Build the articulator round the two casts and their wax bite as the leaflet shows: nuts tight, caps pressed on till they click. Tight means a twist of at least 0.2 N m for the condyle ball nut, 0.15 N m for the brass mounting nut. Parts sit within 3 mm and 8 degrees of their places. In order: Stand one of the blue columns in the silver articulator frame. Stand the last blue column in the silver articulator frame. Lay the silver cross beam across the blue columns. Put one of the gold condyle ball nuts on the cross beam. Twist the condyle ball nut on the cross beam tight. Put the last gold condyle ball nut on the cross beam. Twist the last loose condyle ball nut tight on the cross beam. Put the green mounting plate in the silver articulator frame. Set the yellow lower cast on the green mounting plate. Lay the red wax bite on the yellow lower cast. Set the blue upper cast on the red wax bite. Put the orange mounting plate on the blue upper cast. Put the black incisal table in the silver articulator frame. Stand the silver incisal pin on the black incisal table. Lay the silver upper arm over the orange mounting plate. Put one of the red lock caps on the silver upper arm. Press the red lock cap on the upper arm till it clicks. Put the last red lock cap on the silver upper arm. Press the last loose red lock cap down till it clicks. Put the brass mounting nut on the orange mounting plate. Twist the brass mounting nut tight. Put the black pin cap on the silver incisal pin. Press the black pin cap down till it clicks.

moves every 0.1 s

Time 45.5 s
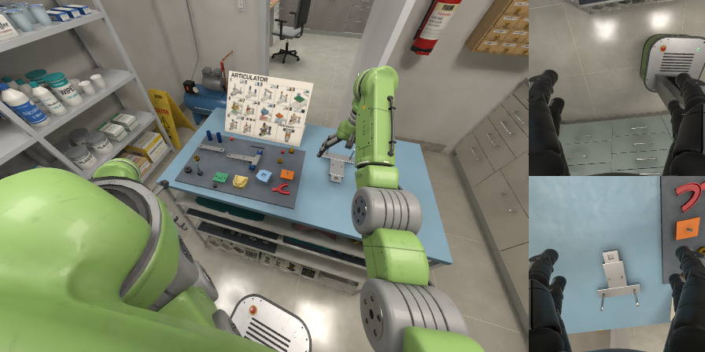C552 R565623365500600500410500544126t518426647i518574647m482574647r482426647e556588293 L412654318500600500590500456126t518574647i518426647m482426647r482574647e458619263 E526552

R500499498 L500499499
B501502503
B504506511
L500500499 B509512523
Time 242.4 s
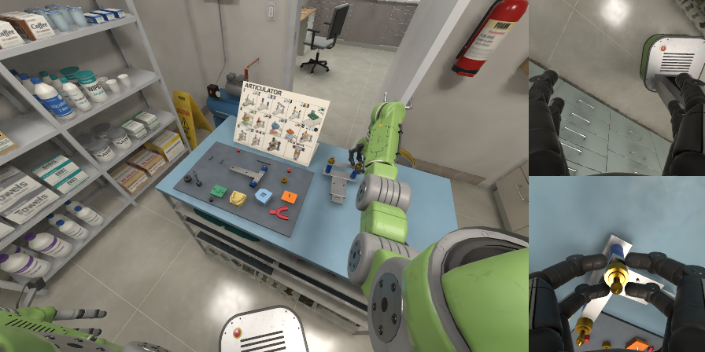C551 R596653385499600500528501404016t518484630i518516631m482516630r482484631e569601314 L376652251500600500599500517126t518574647i518426647m482426647r482574647e445617233 E490550

R500500498500444499500
R499499499500444500500
R499498499501444500500
R500499499501444500500
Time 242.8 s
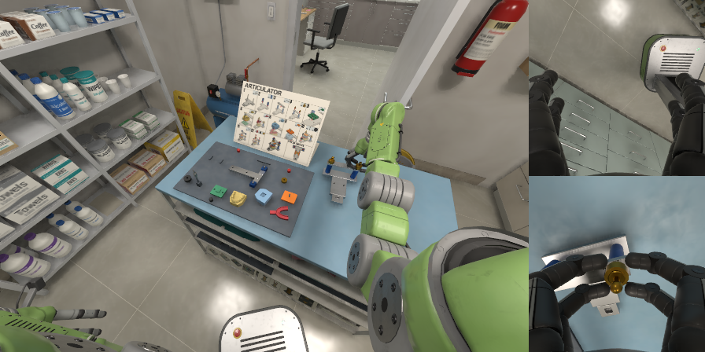C551 R596653385500600501591500458016t518484630i518516631m482516630r482484631e568598313 L376652251500600500599500517126t518574647i518426647m482426647r482574647e445617233 E490550

R500499499500446500500
R500498499500455500500
R500499498500466500500t500503500i500497500m500498500r500503500
R500499498500481500500t500506500i500495500m500495500r500505500
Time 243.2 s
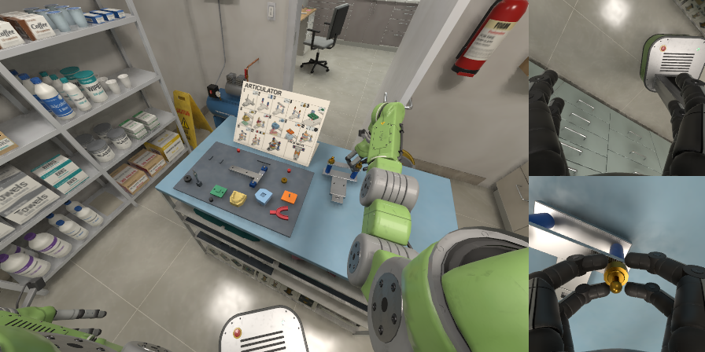C551 R596653385500600500599500517014t518485630i518515631m482515630r482485631e569594313 L376652251500600500599500517126t518574647i518426647m482426647r482574647e445617233 E490550

R499499499i500495500
Rt500504500i500495500m500495500r500505500
Rt500503500i500495500m500495500r500505500
Rt500503500i500495500m500495500r500505500
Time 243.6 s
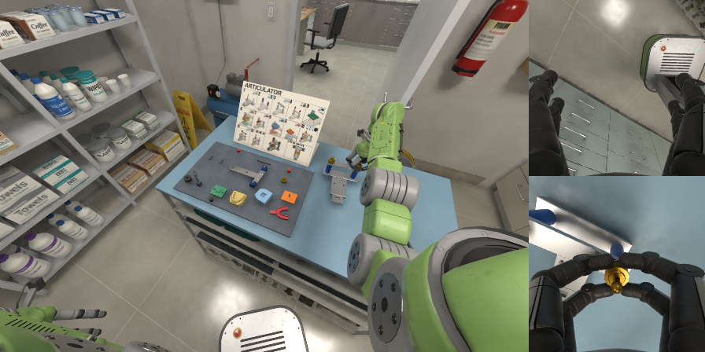C551 R596653385500600500598500519003t518490631i518509631m482509630r482491631e569594313 L376652251500600500599500517126t518574647i518426647m482426647r482574647e446617233 E490550

Rt500503500i500495500m500495500r500505500
Rt500504500i500496500m500495500r500504500
Rt500504500
Rt500503498i500494497m500495497r500506497
Rt500508494i500486491m500487491r500514491
Rt500511492i500481487m500483488r500519487
Rt500512491i500480485m500481486r500520485
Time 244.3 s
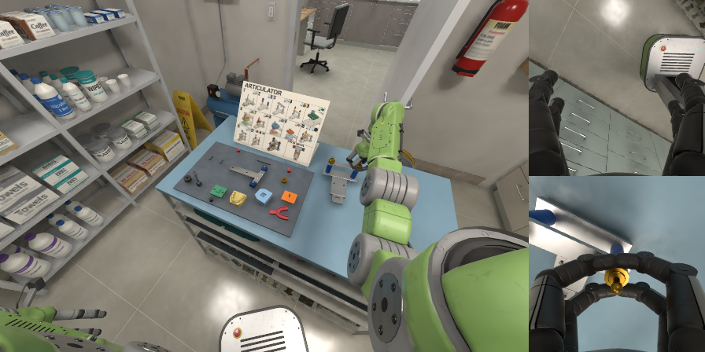C551 R596653385500600500598500518000t518494630i518505631m482505630r482495631e569594313 L376652251500600500599500517126t518574647i518426647m482426647r482574647e446617233 E490550

R500498498500502500500t500512491i500480485m500480486r500521485
R500498498500512500500r500520485
R500498498501526500500t500513490i500479483m500478483r500522482
R500499498501540500500t501515489i500477481m500475481r500525480
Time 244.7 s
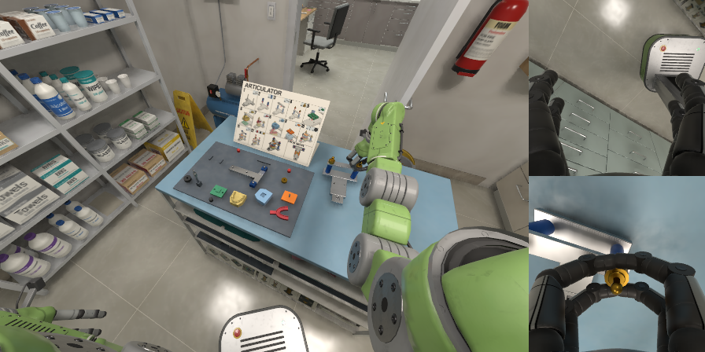C551 R596653385499600500600501499000t518495630i518503630m482505630r482496630e569595313 L376652251500600500599500517126t518574647i518426647m482426647r482574647e446617233 E490550

R500499498500551500500t501517486i500475477m500474477r500526477
R500499498500556500500
R499499498500556500500t500513490i500481484m500479484r500520484
R499499498500556500500t499513491i500482485m500480485r500520485
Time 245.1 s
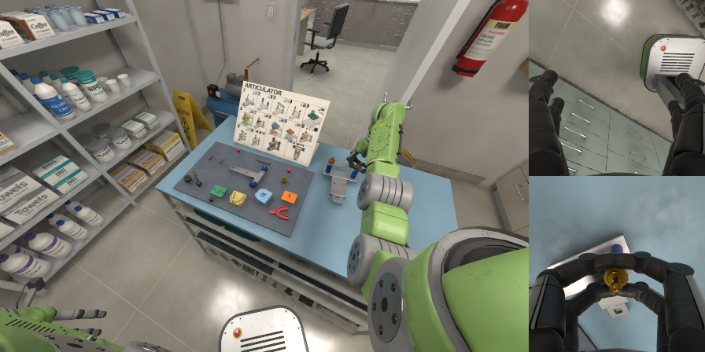C551 R596653385500600500570501428000t519495630i518502630m482505631r482496631e569599313 L376652251500600500599500517126t518574647i518426647m482426647r482574647e446617233 E490550

R500499499500556500500m500479484r500520484
R500499499500556500500
R500499498500556500500
R500499499500557500500t500514489i500479483m500478482r500522482
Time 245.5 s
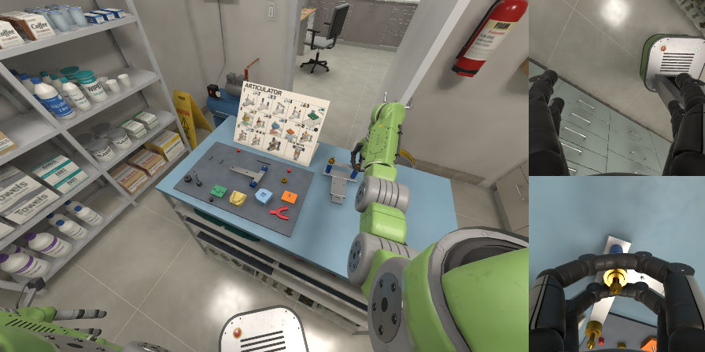C551 R596653385500600501493501400000t518495630i518504631m482504631r482496631e569603314 L376652251500600500599500517126t518574647i518426647m482426647r482574647e446617233 E490550

R500499499500557500500t500515488i500477481m500476480r500523480
R500499499500556500500t501518486i500473477m500473477r500527476
R500499499500556500500
R500499498500556501500
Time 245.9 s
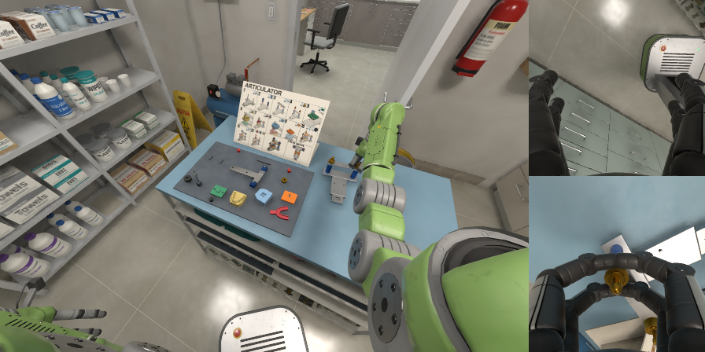C551 R596653385500600501421501439000t519495630i518504631m482505631r482496631e569606314 L376652251500600500599500517126t518574647i518426647m482426647r482574647e446617233 E490550

R500500498500556501500t499514490i500478483m500478482r500521482
R501500498499556500500t499518486i500473476m500473476r500527475
R501499498499556500500
R500500498500556500500
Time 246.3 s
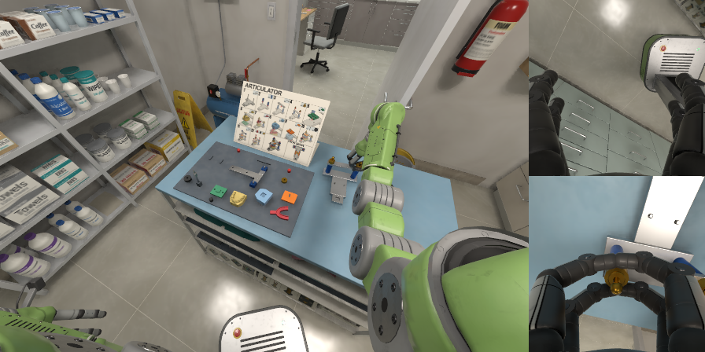C551 R596653385500600500402500519000t518495630i518504631m482505631r482497631e569608315 L376652251500600500599500517126t518574647i518426647m482426647r482574647e446617233 E490550

R500500498500556500500
R500499498500556501500
R500499498500556501500
R500500498500556500500
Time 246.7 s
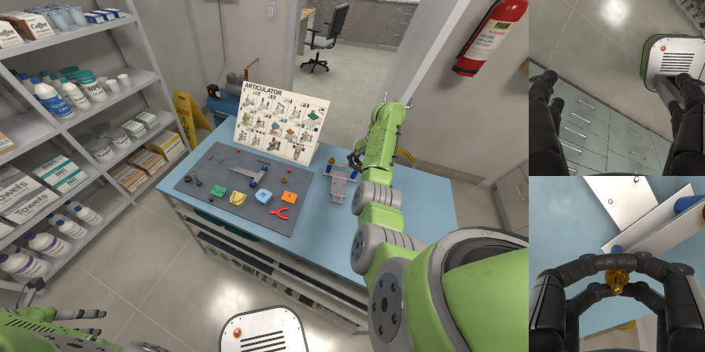C551 R596653385499600500448500586000t518496630i518503631m482505631r482497631e569610315 L376652251500600500599500517126t518574647i518426647m482426647r482574647e446617233 E490550

R500500498500556500500i500473476
R500499498500556500500
R500499498500556500500
R500500498500556500500t500518485m500472476
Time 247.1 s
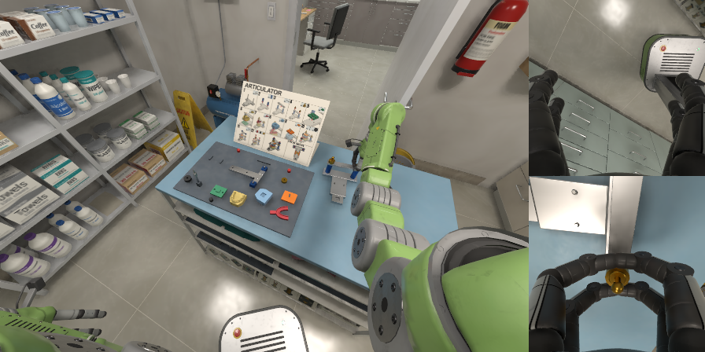C551 R596653385500600500529500596000t518496630i518503631m482505631r482496631e570611315 L376652251500600500599500517126t518574647i518426647m482426647r482574647e446617233 E490550

R500499498500555500500
R500499498500546500500
R500500499500534500500r500527476
R500499498500519500500t500511490i500481484m500480484r500520483
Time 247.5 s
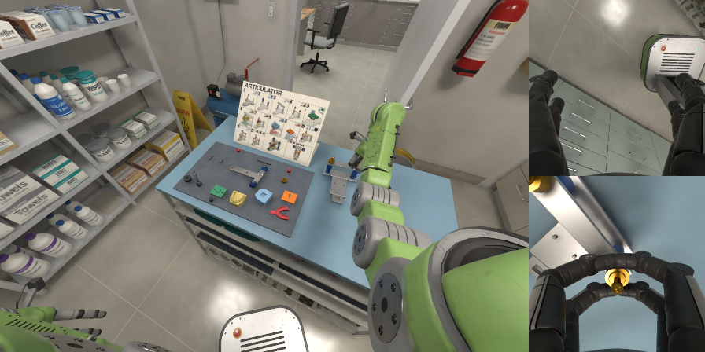C551 R596654385500600500583500556000t518496630i518503631m482505631r482496631e570612316 L376652251500600500599500517126t518574647i518426647m482426647r482574647e446617233 E490550

R500499498501505500500t500499497i500498494m500497494r500503494
R500500498501489500500t500489501i500511499m500509499r500490499
R500499498500474500500t500489502i500513500m500510500r500488500
R500498498500459500500t500489503r500490501
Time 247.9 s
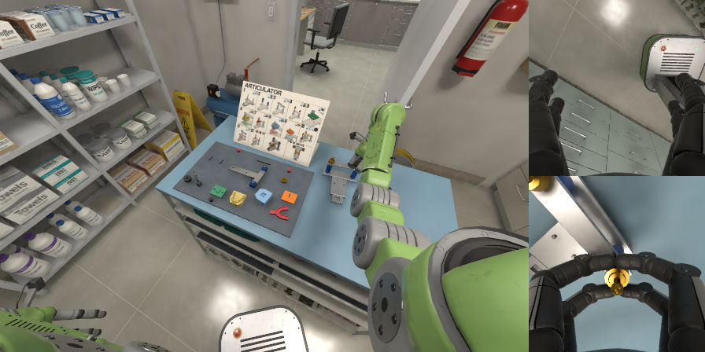C551 R596654385500600500575500566005t518488630i518509629m482511629r482490630e569612315 L376652251500600500599500517126t518574647i518426647m482426647r482574647e445617233 E490550

R500498498500448500500t500496500i500508501
R499499499501444500500i500503500
R499500499500444500500i500501500m500501500
R499499499500444500500
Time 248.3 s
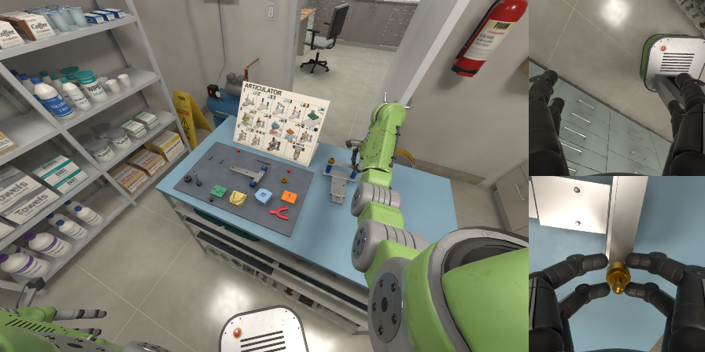C551 R596654385500600500505500600016t518484630i518516630m482515630r482484630e569611315 L376652251500600500599500517126t518574647i518426647m482426647r482574647e445617233 E490550

R499499499500444500500
R500499499500444500500
R500498499501444500500
R499498498501444500500
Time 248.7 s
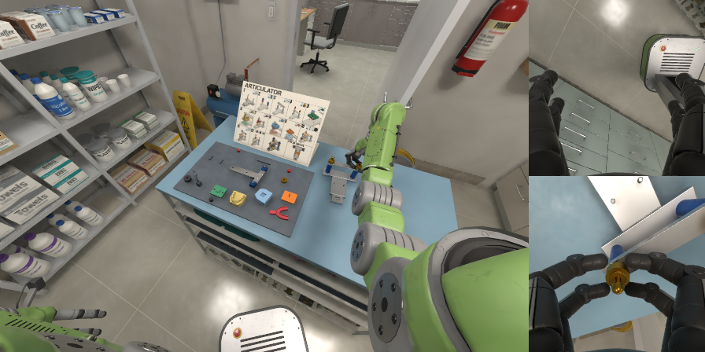C551 R596654385499600500429499570016t518484630i518516630m482516630r482484630e569610315 L376652251500600500599500517126t518574647i518426647m482426647r482574647e446617233 E490550

R499499498500444499500
R499499499500444499500
R499500499500444500500
R500499499500444500500
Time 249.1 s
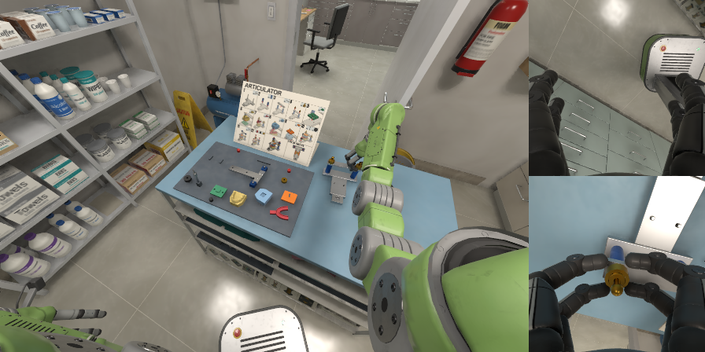C551 R596654385500600500400500493016t518484630i518516630m482516630r482484630e569608315 L376652251500600500599500517126t518574647i518426647m482426647r482574647e446617233 E490550

R500499499500444500500
R499499499500444500500e499491500
R500498498501444500500
R500498498501444500500
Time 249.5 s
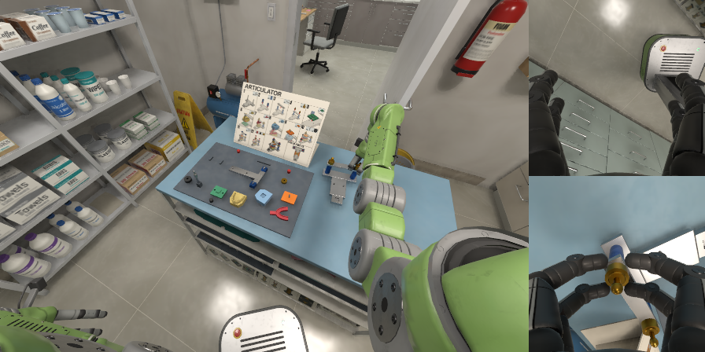C551 R596655385499600500439500421016t518484630i518516630m482516630r482484630e569606314 L376653251500600500599500517126t518574647i518426647m482426647r482574647e445618233 E490550

R500500498500444500500
R499499499500444500500
R499498500501444500500
R499499499501444500500
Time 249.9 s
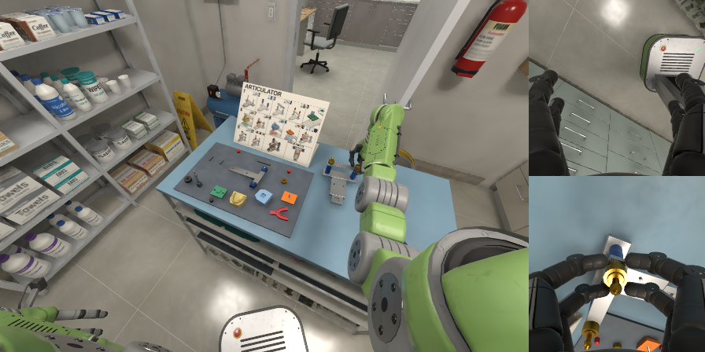C551 R596655385499600500518500402016t518484630i518516630m482516630r482484630e569603314 L376653251500600500599500517126t518574647i518426647m482426647r482574647e446618233 E490550

R500499498501444500500
R500499498501444499500
R500499499500444499500
R499499499500444500500
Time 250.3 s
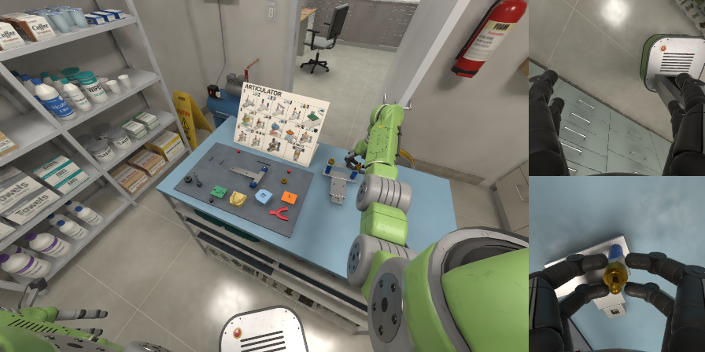C551 R596655385500600500585500448016t518484630i518516630m482516630r482484630e568600313 L376653251500600500599500517126t518574647i518426647m482426647r482574647e446618233 E490550

R499498499500445500500
R500499499500454500500
R500499499500466500500t500503500i500498500m500497500r500503500
R500499499500482500500t500505500i500495500m500495500r500505500
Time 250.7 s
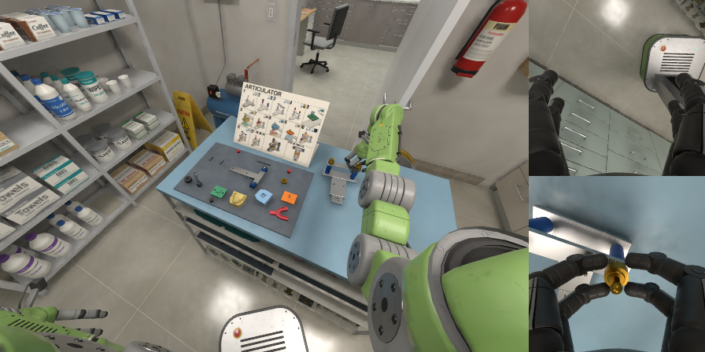C551 R596655385500600500599500514015t518485630i518516630m482515630r482484630e569596313 L376653251500600500599500517126t518574647i518426647m482426647r482574647e446618233 E490550

R499498499501494500500
Rt500504500i500495500m500495500r500505500
Rt500503500i500495500m500495500r500505500
Rt500503500i500495500m500495500r500505500
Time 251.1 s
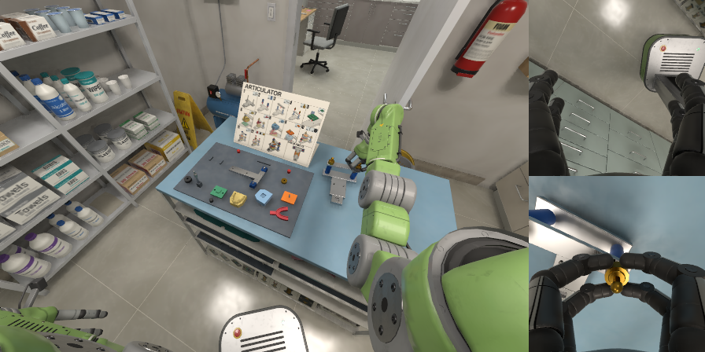C551 R596655385500600501598500519004t518490630i518510630m482510631r482490631e568596313 L376653251500600500599500517126t518574647i518426647m482426647r482574647e446618233 E490550

Rt500501500i500495500m500495500r500505500
Rt500499500i500499500m500498500r500502500
Rt500504497i500493495m500492495r500508495
Rt500509494i500487491m500487490r500513490
Rt500508495i500488492m500488491r500512491
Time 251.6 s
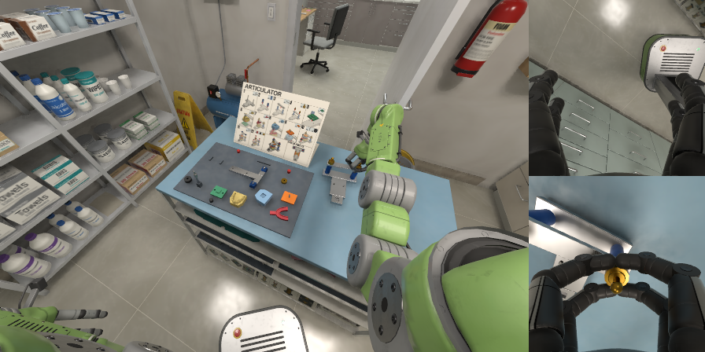C551 R596655385500600500598500519000t518493629i518506629m482505630r482494630e568596313 L376653251500600500599500517126t518574647i518426647m482426647r482574647e446618233 E490550

R500499498t500509495i500486491m500485490r500515490
Rt500510494i500484489m500483489r500518488
Rt500511493i500483488m500482488r500519487
Rt500512491i500480485m500480485r500522484
R500499498500502500500t500515489i500476481m500476481r500525480
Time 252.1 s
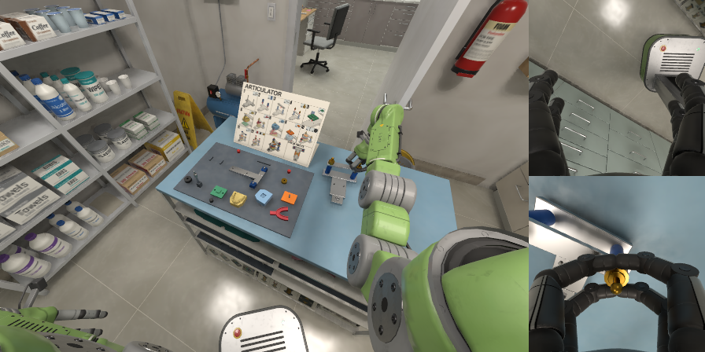C551 R596655385500600500598500519000t518495628i518505629m482505629r482494629e568596313 L376653251500600500599500517126t518574647i518426647m482426647r482574647e446618233 E490550

R499499498500513500500t500515489i500476481m500475480r500526479
R499498498500526500500
R500498498500540500500i500476481
R500499498500551500500
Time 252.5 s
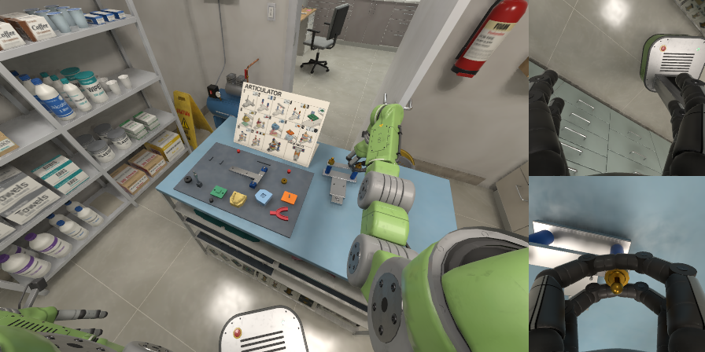C551 R596655385500600500599500483000t518495629i518503629m482504630r482495630e569598313 L376653251500600500599500517126t518574647i518426647m482426647r482574647e446618233 E490550

R500499498500556500500t500516488i500476480m500474478r500526478
R500499498500557500500t500517487i500476479
R500500498500557500500
R500500498500556500500t500516488i500477480m500475479r500525479
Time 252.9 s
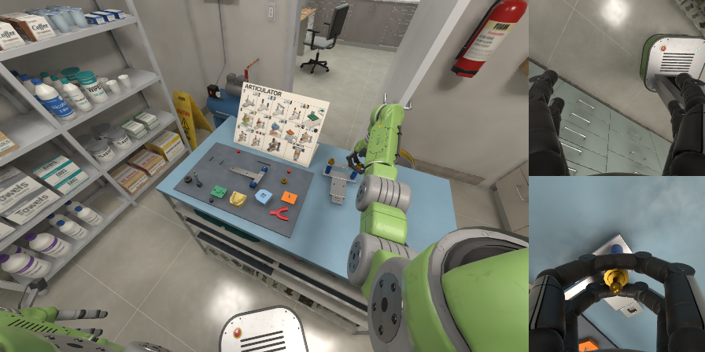C551 R596655385500600500553500415000t518495630i518503630m482504631r482496631e569602313 L376653251500600500599500517126t518574647i518426647m482426647r482574647e446618233 E490550

R500500498500556500500t500515489i500478482m500477481r500523481
R500500499500556500500t500514489i500479483m500478482r500523482
R500499499500556500500r500522482
R500499499500556500500t500514490m500478483
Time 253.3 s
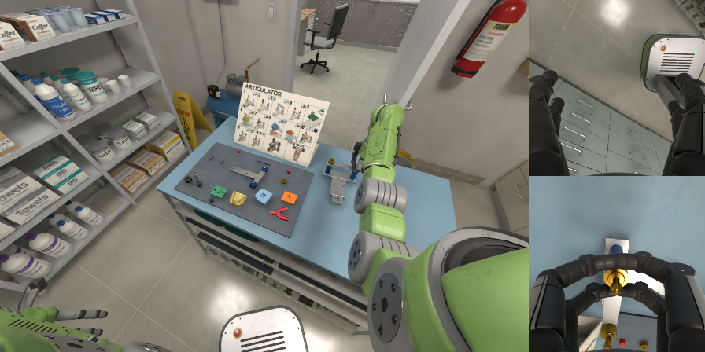C551 R596655385500600500472500404000t518495630i518503630m482504631r482496631e569605314 L376653251500600500599500517126t518574647i518426647m482426647r482574647e446618233 E490550

R500500499500556500500i500480484
R500500498500556500500t500513490i500481485m500480484r500521484
R500500498500556500500t500512492i500483487m500482486r500519486
R500500499500556501500t500512491i500482486m500481485r500519485
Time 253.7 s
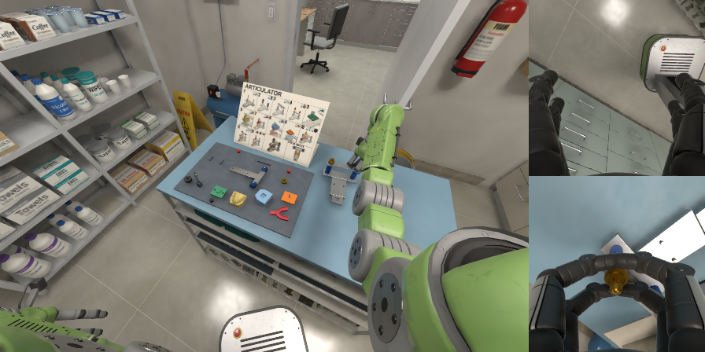C551 R596655385500600501410500457000t518495630i518503630m482504631r482496631e569608314 L376653251500600500599500517126t518574647i518426647m482426647r482574647e446618233 E490550

R500500499500556501500m500480485r500520485
R500500498500556500500i500483487m500482486r500518486
R500500498499556500500
R500500498500556500500t500511492m500482487
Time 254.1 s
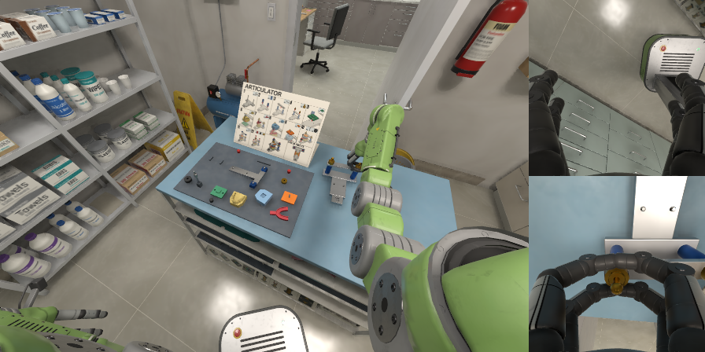C551 R596655385500600500408500538000t518495630i518503630m482504631r482496631e569610315 L376653251500600500599500517126t518574647i518426647m482426647r482574647e446618233 E490550

R500500498500556500500r500518487
R500500498500556501500
R500500498500557501500i500484488
R500500498500557500500m500483487r500517487
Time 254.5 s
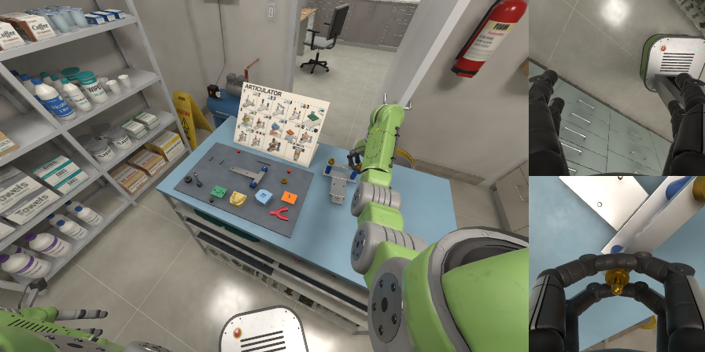C551 R596655385500600500467500594000t518495630i518503630m482504631r482496631e569611315 L376653251500600500599500517126t518574647i518426647m482426647r482574647e446618233 E490550

R500500498500556500500t500510493i500485489m500484488r500516488
R500499498500556500500
R500499498500556500500m500483488
R500500499500554500500t500511492i500484488r500517487
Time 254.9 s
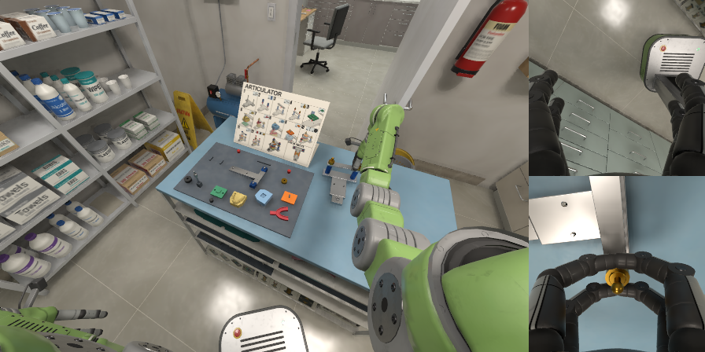C551 R596655385500600500549500587000t518495630i518503631m482505631r482496631e569612315 L376653251500600500599500517126t518574647i518426647m482426647r482574647e446618233 E490550

R500500498500546500500m500482487
R500499498500534500500
R500499499501519500500t500506495i500490492m500488491r500511491
R500499498501505500500t500496499i500503498m500501497r500499497
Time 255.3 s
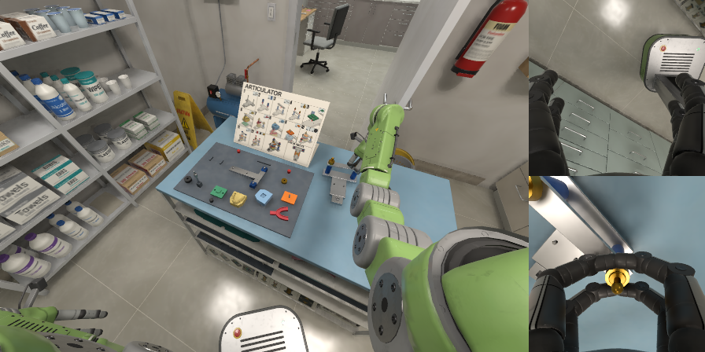C551 R596655385500600500586500552000t518495630i518503630m482505631r482495631e570612315 L376653251500600500599500517126t518574647i518426647m482426647r482574647e446618233 E490550

R500499498500489500500t500489500i500512500m500510499r500490499
R500499498500474500500i500513501m500511501r500490500
R500498498501459500500t500491501i500512502m500509501
R500498499501449500500i500506501
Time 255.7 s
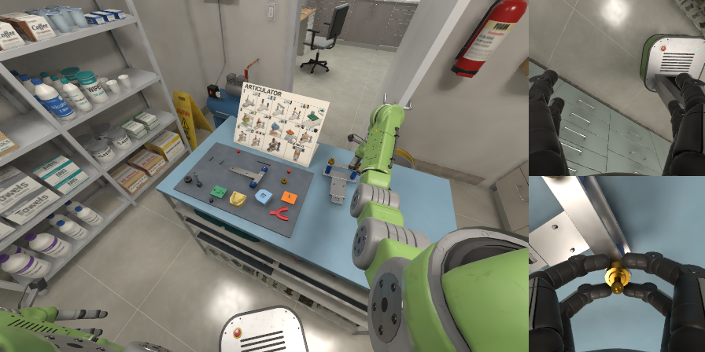C551 R596655385500600500563500578013t518485630i518514631m482514630r482486630e569613315 L376653251500600500599500517126t518574647i518426647m482426647r482574647e446618233 E490550

R500499499500444500500i500502500
R499499499500443500500r500499500
R499499499500444500500
R499499499500444499500
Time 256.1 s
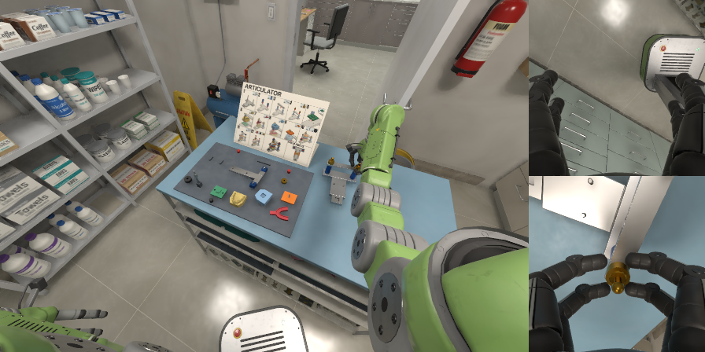C551 R596655385499600500484500599017t518483630i518516631m482516630r482484631e569611315 L376653251500600500599500517126t518574647i518426647m482426647r482574647e446618233 E490550

R499499499500444500500
R500499499500444500500
R500499498501444500500
R499499498501444500500
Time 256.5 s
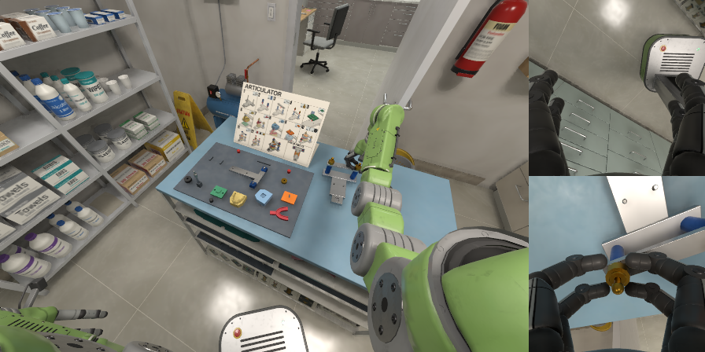C551 R596655385500600500416499554017t518483630i518516631m482516630r482484631e569610315 L376653251500600500599500517126t518574647i518426647m482426647r482574647e446618233 E490550

R499499499500444500500
R500499499500444499500
R500498499501444499500
R499499499500444500500
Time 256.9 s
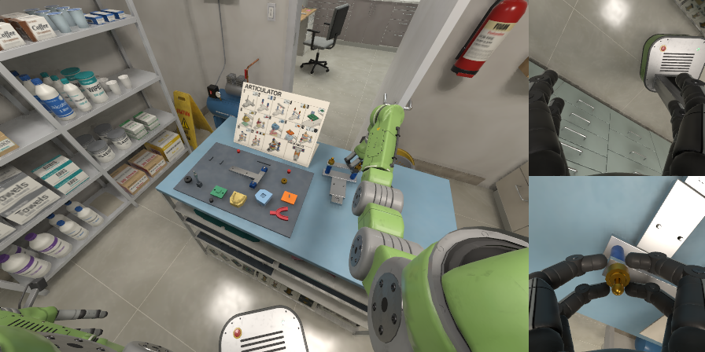C551 R596655385500600501404500473017t518483630i518516631m482516630r482484631e569608314 L376653251500600500599500517126t518574647i518426647m482426647r482574647e446618233 E490550

R499499498500443500500
R500498499500444500500
R500499499500444500500
R500499499501444500500
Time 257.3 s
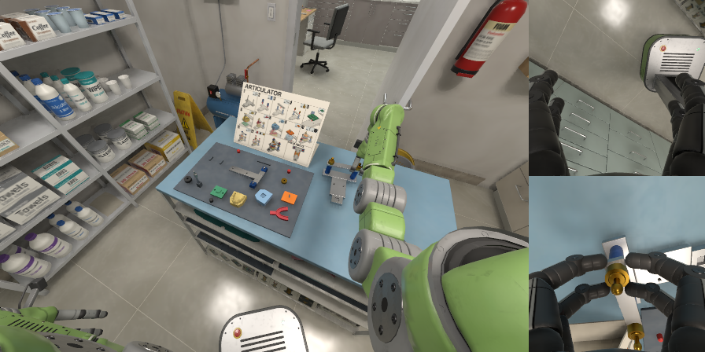C551 R596655385500600500457500410017t518483630i518516631m482516630r482484631e569605314 L376653251500600500599500517126t518574647i518426647m482426647r482574647e446618233 E490550

R499499498501444500500
R499499498501444500500
R499499499500444499500
R500499499500444499500
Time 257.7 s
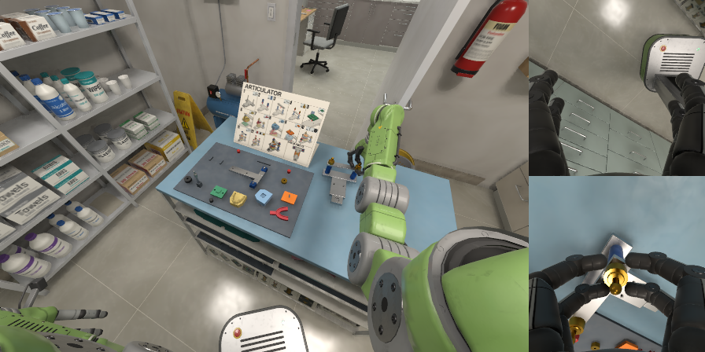C551 R596655385500600500538500408017t518483630i518516631m482516630r482484631e569603314 L376653251500600500599500517126t518574647i518426647m482426647r482574647e446618233 E490550

R500499499500444500500
R500499498500444500500
R499499499501444500500
R499499499501445500500
